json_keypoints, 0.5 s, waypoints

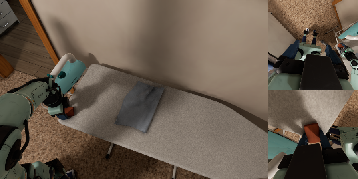R 168 -352 896, 0 0 -100, -98 22 0, 44. L 296 -21 1184, 0 0 -100, 0 -100 0, 94. Camera -203 -475 1596, 43 -28 -86, -45 -89 7
{"right": {"points": [168.2, -351.6, 1015.7, 199.1, -358.8, 895.6, 136.7, -344.7, 895.7]}, "left": {"points": [296.8, -20.6, 1304.1, 296.5, -77.8, 1184.3, 296.4, 36.2, 1184.0]}}

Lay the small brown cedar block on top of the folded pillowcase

{"right": {"points": [168.1, -351.7, 1033.1, 194.3, -357.8, 913.1, 141.5, -345.9, 913.2]}, "left": {"points": [296.9, -20.6, 1304.1, 296.6, -77.9, 1184.3, 296.5, 36.1, 1184.0]}}
